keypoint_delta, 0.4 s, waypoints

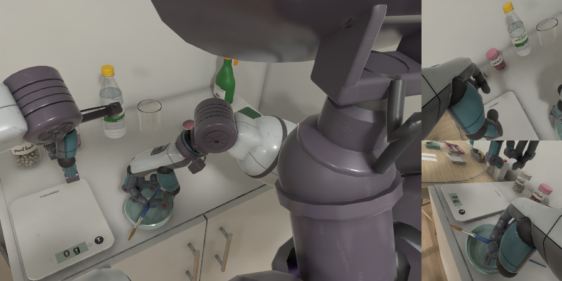R -90 599 484, -6 98 -20, -96 0 29, 0, tips 25 44 133, 27 68 136, 9 56 79. L -255 495 488, 0 100 -1, 55 -1 -84, 23, tips 24 -28 133, 25 -89 135, 9 -55 93. Camera 639, 5 64 77, 100 -8 0

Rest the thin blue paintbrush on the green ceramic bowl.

R500493500513499496487499504t499489500i498512499m500500507 L500500500502500496497500504t500501500i500500500m500500500
